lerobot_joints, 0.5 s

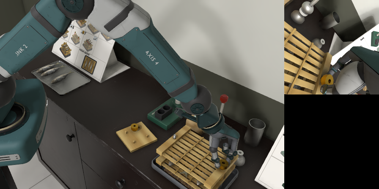R joints 12 41 99 6 -35, 655 -132 963, -2 -35 -94, 95 27 -13, 13, tips 14 27 124, 16 64 125, 6 45 63. Torso joints 708. Base. Camera 343 -625 1597, 12 79 -60, 99 -15 1
{"j1.pos": 11.9, "j2.pos": 40.7, "j3.pos": 99.2, "j4.pos": 5.6, "j5.pos": -35.3, "grip.pos": 13, "thumb_x.pos": 14.2, "thumb_y.pos": 26.6, "thumb_z.pos": 123.9, "index_x.pos": 16.0, "index_y.pos": 63.7, "index_z.pos": 125.0, "middle_x.pos": 6.4, "middle_y.pos": 44.7, "middle_z.pos": 63.1, "t1.pos": 708.2, "forward.pos": 0.0, "left.pos": 0.0, "turn_left.pos": 0.0}

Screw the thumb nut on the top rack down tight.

{"j1.pos": 12.1, "j2.pos": 40.8, "j3.pos": 98.2, "j4.pos": 7.5, "j5.pos": -31.7, "grip.pos": 0, "thumb_x.pos": 18.1, "thumb_y.pos": 41.6, "thumb_z.pos": 119.9, "index_x.pos": 17.8, "index_y.pos": 50.2, "index_z.pos": 120.9, "middle_x.pos": 6.3, "middle_y.pos": 44.2, "middle_z.pos": 63.7, "t1.pos": 708.2, "forward.pos": -0.1, "left.pos": 0.0, "turn_left.pos": 0.0}
